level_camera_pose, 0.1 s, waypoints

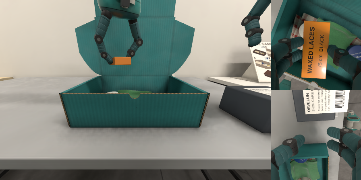R 271 -43 203, 1 100 1, -1 1 -100, 35, tips 0 -26 146, 12 25 146, -12 25 146. L -45 -5 268, -12 96 26, 92 2 38, 35, tips 0 26 145, 12 -26 147, -12 -27 147. Base. Head 0 19. Camera 150, 0 33 95, 100 0 0
R568489301501600501499501400035t500500500i500500500m500500500 L489499317488596526592502538035t500500500i500500500m500500500 B500500500 E500500

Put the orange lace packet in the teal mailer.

R568489301501600501498501400035i500501500 L501510317487595529593501538020t500490498i500509498m500506499 E501500
